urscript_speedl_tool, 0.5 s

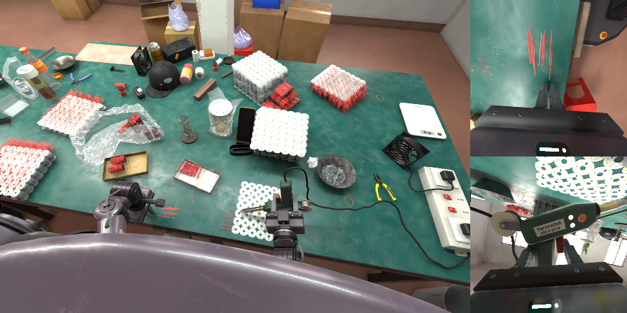R 166 676 260, 15 22 96, -95 31 7, 54. L -326 802 244, 0 100 1, -19 1 -98, 5. Base. Head 12 58. Camera 1567, 0 85 53, 100 0 0

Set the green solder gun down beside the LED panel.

speedl(in_tool([0.000, 0.000, 0.000, 0.00, 0.00, 0.00]), a=5) # right
rq_move(152) # right
speedl(in_tool([0.010, 0.001, 0.009, 0.00, 0.00, 0.00]), a=5) # left
rq_move(238) # left
set_base([0.000, 0.000, 0.000])
set_head([0.00, 0.00])
